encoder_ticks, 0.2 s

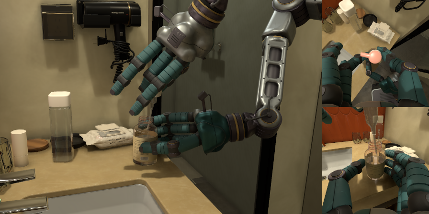R joints 16 89 22 101 153 68 -134, 819 153 65, 88 44 -18, 45 -90 -1, 65, tips 0 -48 231, 37 44 234, 0 45 234, -37 45 234. L joints -13 38 -16 116 14 -8 65, 800 156 228, 58 -11 -81, -14 -99 3, 36, tips 0 34 231, 37 -124 232, 0 -30 233, -37 -124 232. Torso joints 204. Camera 401 999 424, 40 -88 -26, -91 -42 2
2232,3059,2296,3196,3789,2825,528,65,0,-48,231,37,44,234,0,45,234,-37,45,234,1899,2480,1862,3363,2207,1955,2787,36,0,34,231,37,-124,232,0,-30,233,-37,-124,232,204

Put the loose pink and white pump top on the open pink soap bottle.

2232,3058,2296,3197,3790,2824,527,50,0,-27,226,37,34,232,0,33,232,-37,32,232,1739,2528,1701,3323,2312,2046,2826,22,0,27,229,37,-124,232,0,-20,230,-37,-124,232,204
